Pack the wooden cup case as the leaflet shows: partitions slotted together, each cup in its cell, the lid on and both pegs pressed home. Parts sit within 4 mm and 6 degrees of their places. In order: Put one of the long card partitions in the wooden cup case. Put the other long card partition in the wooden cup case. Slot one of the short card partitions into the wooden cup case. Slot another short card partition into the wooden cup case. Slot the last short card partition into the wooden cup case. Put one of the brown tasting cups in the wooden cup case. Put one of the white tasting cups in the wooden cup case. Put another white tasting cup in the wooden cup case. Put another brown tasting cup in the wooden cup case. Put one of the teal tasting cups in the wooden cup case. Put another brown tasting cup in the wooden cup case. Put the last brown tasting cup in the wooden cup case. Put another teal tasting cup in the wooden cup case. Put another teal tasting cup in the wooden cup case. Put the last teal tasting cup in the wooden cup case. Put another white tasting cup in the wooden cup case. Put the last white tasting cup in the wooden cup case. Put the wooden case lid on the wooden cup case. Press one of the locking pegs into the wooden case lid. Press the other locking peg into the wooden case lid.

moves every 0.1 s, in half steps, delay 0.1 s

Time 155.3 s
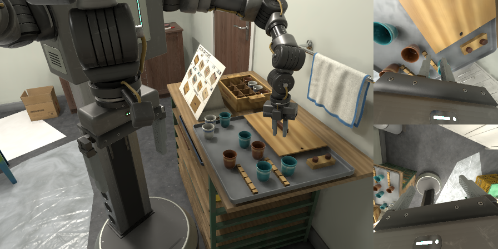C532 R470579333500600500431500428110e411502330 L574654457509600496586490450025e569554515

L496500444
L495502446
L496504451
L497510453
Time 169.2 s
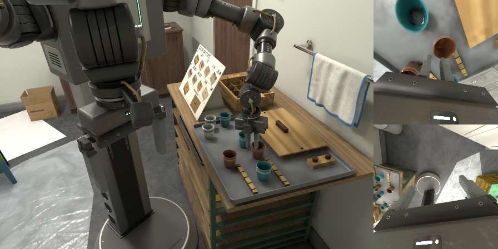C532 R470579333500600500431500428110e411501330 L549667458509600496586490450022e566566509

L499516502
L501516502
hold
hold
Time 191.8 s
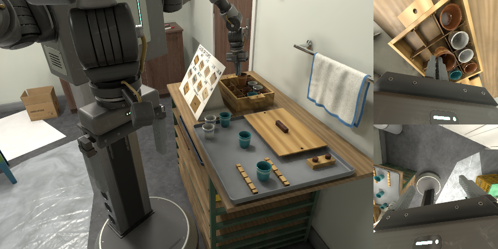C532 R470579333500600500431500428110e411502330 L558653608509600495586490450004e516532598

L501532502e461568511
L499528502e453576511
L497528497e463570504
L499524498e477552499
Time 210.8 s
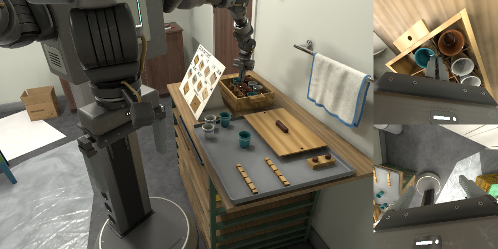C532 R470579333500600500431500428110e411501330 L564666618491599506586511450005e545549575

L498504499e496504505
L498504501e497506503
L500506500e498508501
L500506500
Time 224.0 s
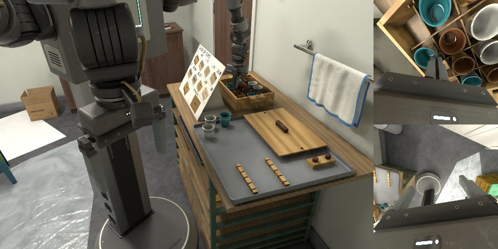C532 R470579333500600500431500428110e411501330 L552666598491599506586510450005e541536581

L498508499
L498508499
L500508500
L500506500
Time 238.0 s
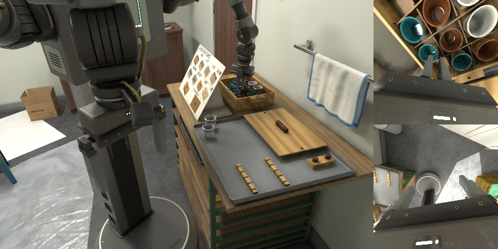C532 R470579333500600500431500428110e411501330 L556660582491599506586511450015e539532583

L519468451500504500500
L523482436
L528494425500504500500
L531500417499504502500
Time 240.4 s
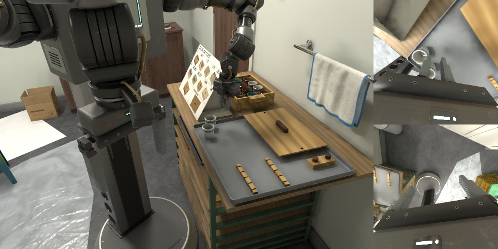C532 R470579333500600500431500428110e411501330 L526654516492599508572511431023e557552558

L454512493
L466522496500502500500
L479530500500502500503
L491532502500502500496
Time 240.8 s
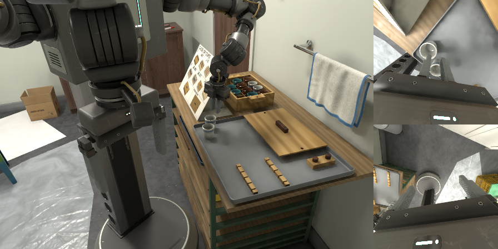C532 R470579333500600500431500428110e411501330 L517657515493599508570511430026e558559552

L498532501
L500530500
L501526498
L500522500
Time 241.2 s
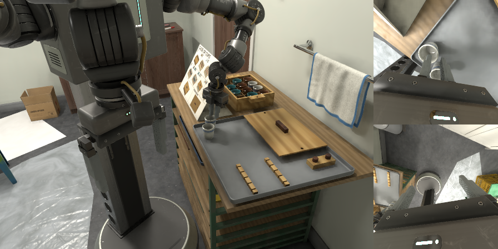C532 R470579333500600500431500427110e411501330 L516664515493599508570511429022e557563551

L500518500
L500516500
L500512500
hold
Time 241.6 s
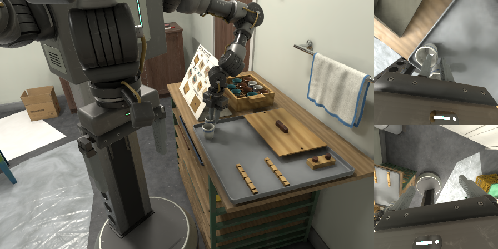C532 R470579333500600500431500428110e411501330 L516668515493599508570511429022e556565551

hold
hold
L500500500500500500478
hold
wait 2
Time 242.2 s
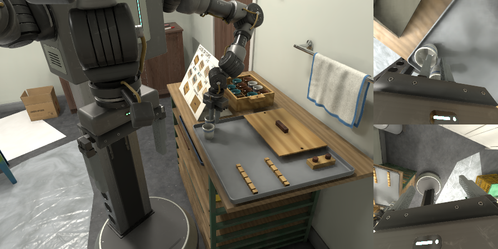C532 R470579333500600500431500428110e411501330 L516669515493599508570511429018e556566551

hold
hold
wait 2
L500490500
L499480502
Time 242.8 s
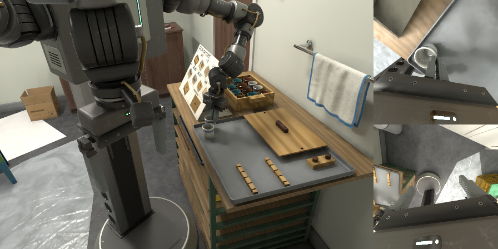C532 R470579333500600500431500428110e411501330 L516669515493599508570511429005e556566551

L499472502
L500464500
L498456499e508474500
L498450501e511472499
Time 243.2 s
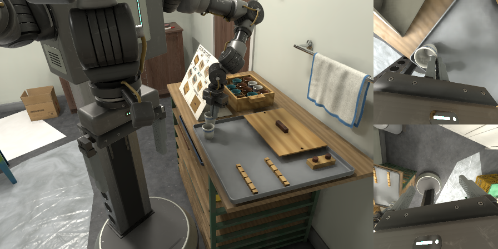C532 R470579333500600500431500428110e411501330 L516663515493599508570510429005e557563552

L498442499
L502438499
L524442503500498500500
L550456508500496500500
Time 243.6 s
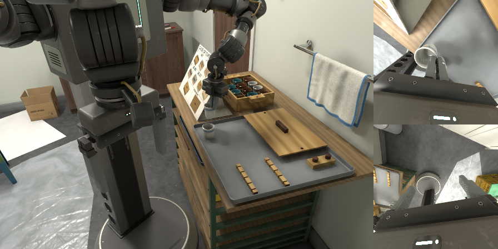C532 R470579333500600500431500428110e411501330 L516651515493599507570510429005e559556552

L573474513500494500500
L587490517500494500500
L591498517500492500500
L592500515500492500500
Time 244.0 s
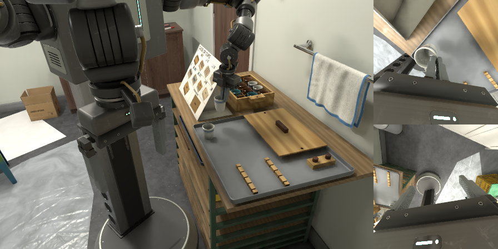C532 R470579333500600500431500428110e411501330 L530645518492599507572510432005e556546562

L593500517501494498500
L592500519501494498500
L592500521501492498500
L590500527500492500500
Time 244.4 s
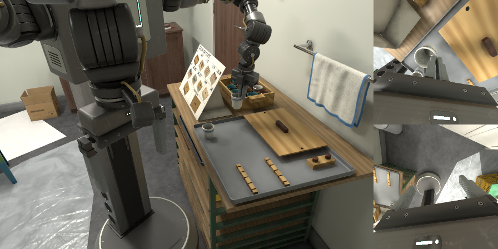C532 R470579333500600500431500428110e411501330 L553645522492599507576510436005e553541567

L584500541500492500500
L569498556501492498500
L545498574501494498500
L520498587501494498500
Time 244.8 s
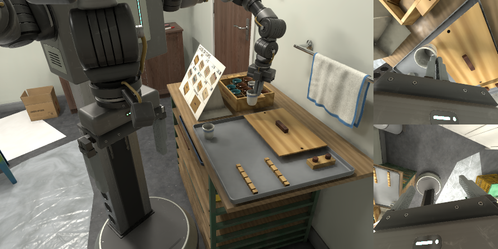C532 R470579333500600500431500428110e411501330 L568645530492599506580511440005e552539569

L497498593
L481498592500496500500
L473500592500496500500
Re498500499 L471500590500496500500e456476541
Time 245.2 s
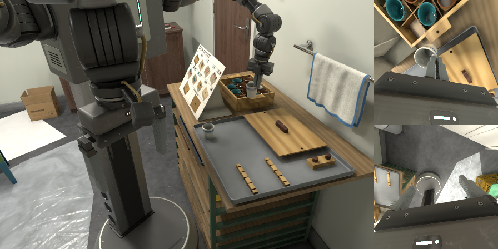C532 R470579333500600500431500427110e411501330 L569645549492599506582510443005e544534578

L471500590
L472498588500498500500
L468498587502496501500
L467500582
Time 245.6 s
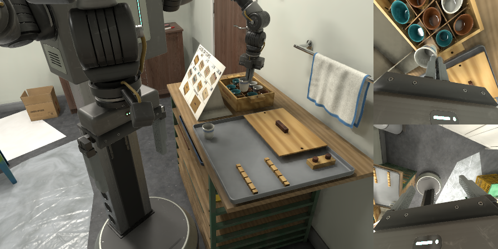C532 R470579333500600500431500428110e411501330 L563645569492599506583510445005e535528586

L470500579500498500500
L473498576500498500500
L475496572500496500500e472488517
L475496570e475492515
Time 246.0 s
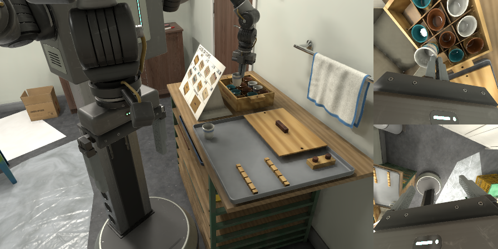C532 R470579333500600500431500428110e411501330 L557645586491599506584510447005e529524590

L478498567500498500500e480492511
L478500567
L478500560502498501500
L480500554
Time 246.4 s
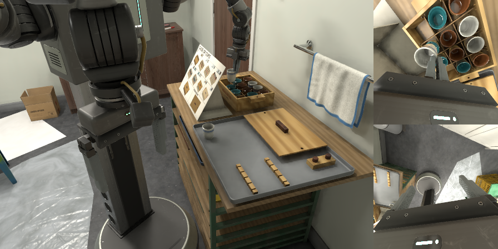C532 R470579333500600500431500428110e411501330 L552645601491599505585510448005e525522593

L483508551500498500500
L487516544
L492530527
L495542511
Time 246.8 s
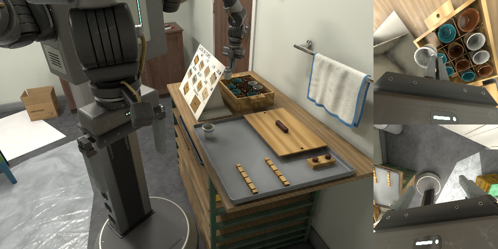C532 R470579333500600500431500428110e411501330 L548647612491599505586510449005e524523593

L500542500
L501536498e533526481
L500532500e540522472
L500528500e548524464
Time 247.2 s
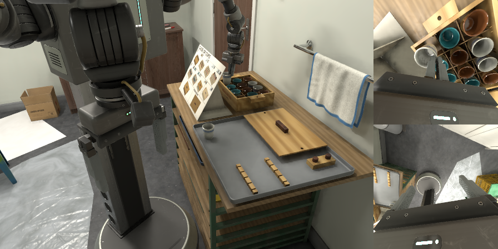C532 R470579333500600500431500428110e411501330 L548656613491599505586510449005e530530590

L502526501e546526466
L500526500
L496524499
L498518499
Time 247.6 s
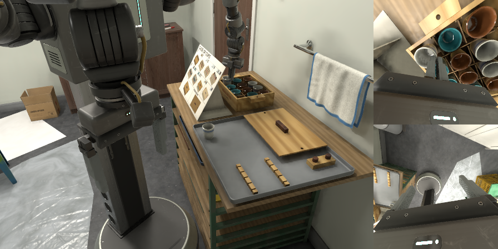C532 R470579333500600500431500428110e411501330 L548663613491599505586511449005e540537582

L498514499
L498512499
hold
hold
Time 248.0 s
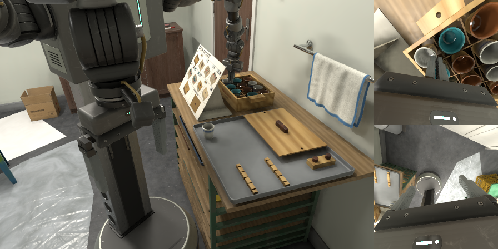C532 R470579333500600500431500428110e411501330 L547665613491599505586511449005e542540580

hold
hold
L500500500
L500504500
L499506502
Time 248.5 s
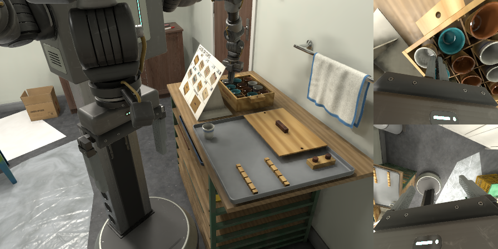C532 R470579333500600500431500428110e411501330 L548666613491599506586510449005e543541579

L499508502
L500508500
L500506500
L498504499e497506503
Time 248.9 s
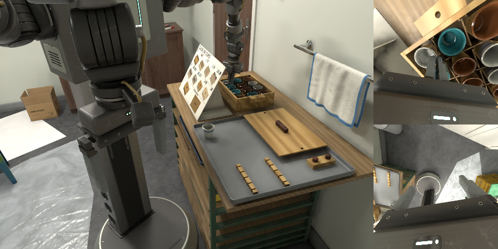C532 R470579333500600500431500428110e411501330 L548668613491599506586511449005e543543578

L498504501e494504505
hold
hold
hold
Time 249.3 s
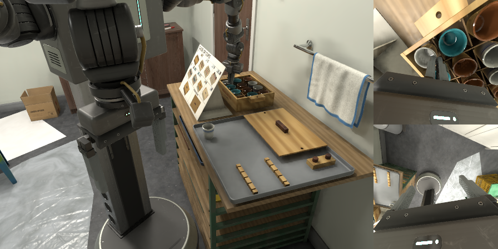C532 R470579333500600500431500428110e411500330 L547668614491599506586511449005e543544578

L500500500
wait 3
L500500500500500500514
L500500500500500500510
hold
hold
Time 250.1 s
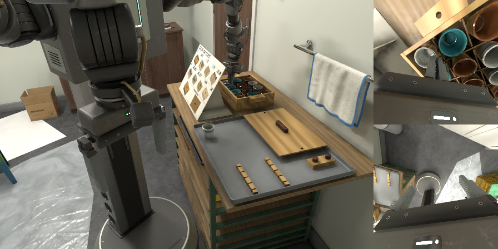C532 R470579333500600500431500428110e411501330 L547668614491599506586511449006e543544579

hold
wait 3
L500492500
L498482499
L498472499
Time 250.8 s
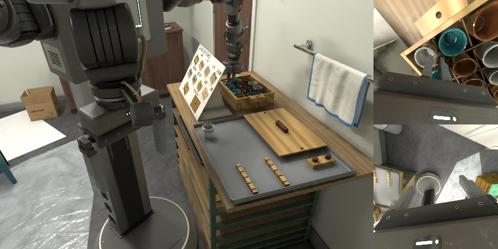C532 R470579333500600500431500428110e411501330 L547668614491599506586511449015e543543579

L500464500
L503456497
Re498500499 L505452491500502500500e485448514
L507458475498506499500
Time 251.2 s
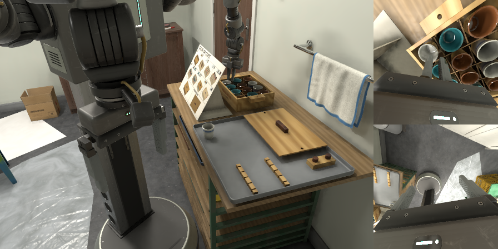C532 R470579333500600500431500428110e411501330 L548660613491599506586510449015e540534583

L513468456498512501500
L521482435498518501500
L525492424498522501500
L527502416496524501500
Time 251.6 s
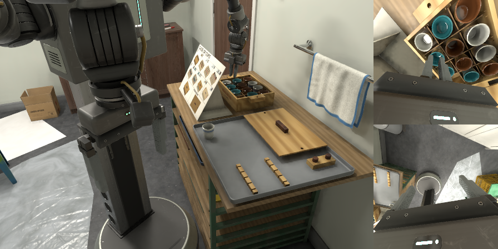C532 R470579333500600500431500428110e411500330 L550653605491599505581510442015e537525584

L530504413496524501500
L529502410496524501500
L527498410496524501500
L526496412498524501500
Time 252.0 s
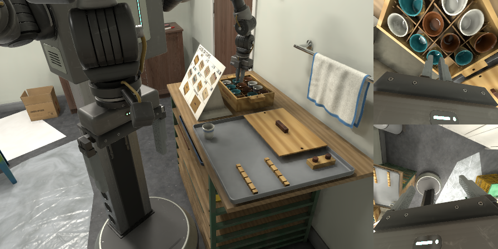C532 R470579333500600500431500428110e411500330 L557653586492600504569508428015e539525583

L526498412498524501505
L527500410496524501500
L527500408496526501500
L526500412496526501500
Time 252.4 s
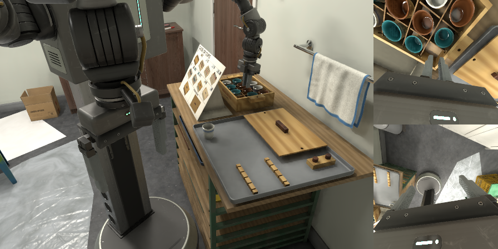C532 R470579333500600500431500428110e411500330 L562653566492600503555507416019e542529581

L525500409496526501500
L525500409496524501500
L521500408496526501500
L512502412496530501500
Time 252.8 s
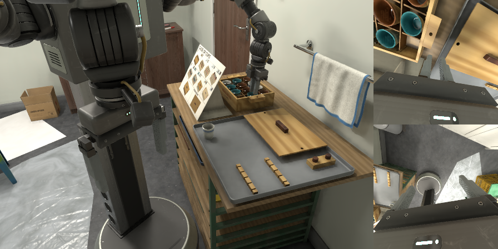C532 R470579333500600500431500428110e411500330 L568653547492600501537504407020e546536576

L497502418496532499503
L483502430496534499500
L470500441496534501496
L458500450494534500500
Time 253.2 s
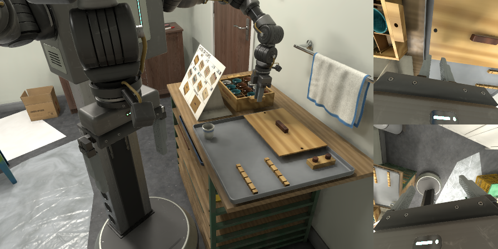C532 R470579333500600500431500428110e411500330 L567653528492600500511501401023e551545569

L450500456494534498500
L443502466496534499500
L436502471496534501500
L431502473494534500500
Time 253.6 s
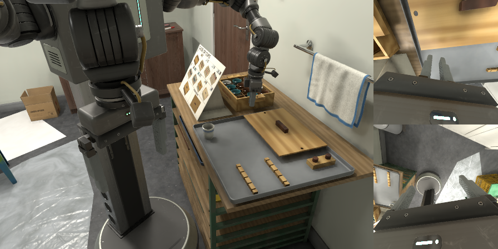C532 R470579333500600500431500428110e411500330 L558653520493600499488498401019e552546568

L428502475494534498500e504506493
L430502477494532498505
L432500478494532498500
L433502480496532501500
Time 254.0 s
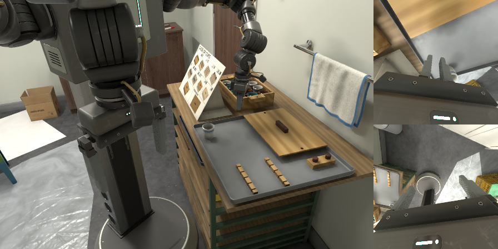C532 R470579333500600500431500428110e411501330 L543654514493600496463494407019e552548566

L435502479496532501500
L437504479496530499500
L439502480496528499500
L446502480496524499500
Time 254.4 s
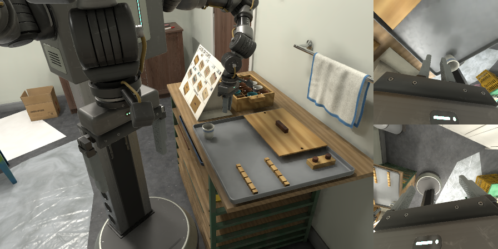C532 R470579333500600500431500428110e411500330 L528654509493600495442492419024e553554563

L449504481496524499503
L455506484496522499500
L462512487498520499500
L474522490498514499495
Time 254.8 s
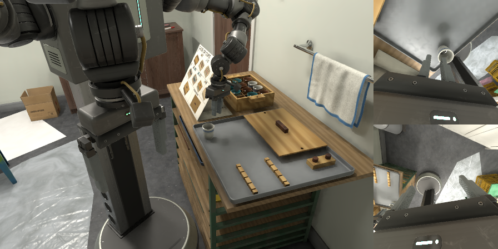C532 R470579333500600500431500428110e411500330 L517655505493600494429490431027e554561559

L485530495498508499500
L492532498500504500500
L496532499500502500506
L498530499
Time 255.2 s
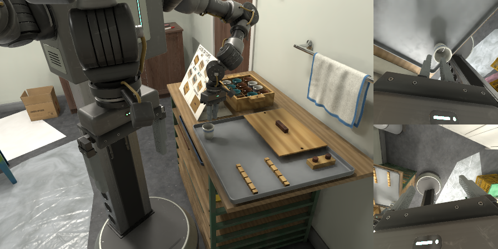C532 R470579333500600500431500428110e411501330 L513662504492600493423490437022e552567557

L500526500
L500522500
L500520500
L500514500
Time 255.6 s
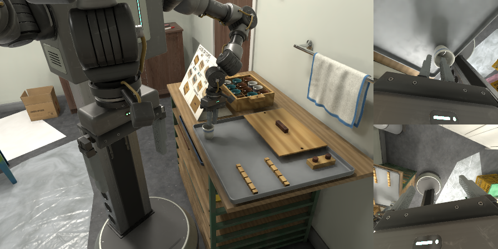C532 R470579333500600500431500428110e411501330 L513667504493600494423490437022e551569557

L499510502
L499506502
hold
hold
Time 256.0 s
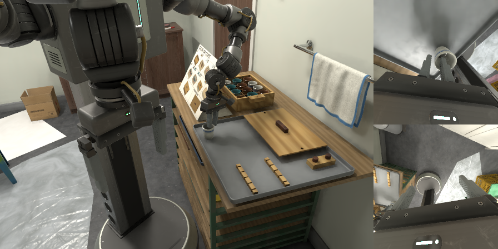C532 R470579333500600500431500428110e411501330 L513669504493600493423490437022e550571557

L500500500500500500478
hold
hold
hold
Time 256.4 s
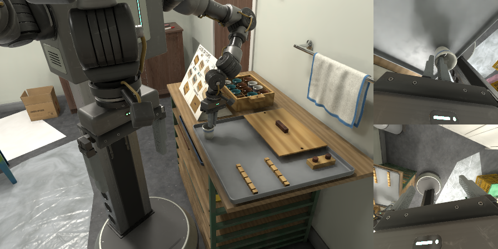C532 R470579333500600500431500428110e411501330 L513669504493600493423490437006e550571557

hold
hold
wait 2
L501490498
L501478498
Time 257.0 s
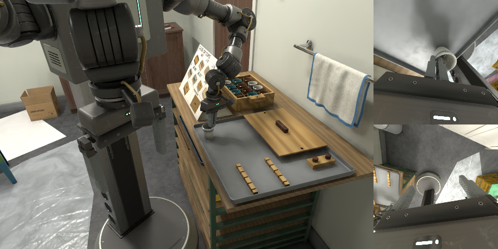C532 R470579333500600500431500428110e411501330 L513669504492599493423490437005e550571557

L500468500
L500462500
L500454500
L499446502
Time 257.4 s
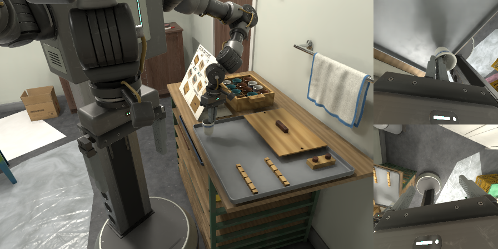C532 R470579333500600500431500428110e411501330 L513661504493600493423490437005e552566557

L499438502
L506434502
L529444507500496500500
L554460514500494500500
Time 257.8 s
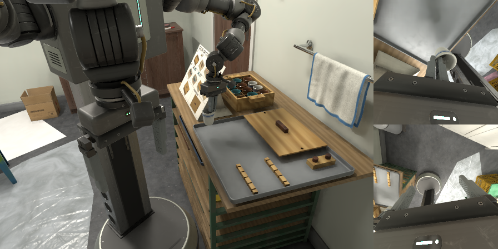C532 R470579333500600500431500428110e411501330 L514649504493599493423490436005e554562557

L575480520500492500500
L587494524500492500500
L593500525500492500500
L593500525500490500500
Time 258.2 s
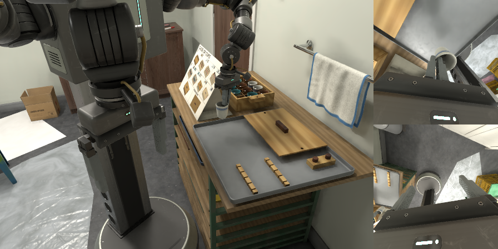C532 R470579333500600500431500428110e411501330 L531645509493600493427490432005e553549566

L593500525500490500500
L593498525501490498500
L591498531501490498500
L587498538500490500500
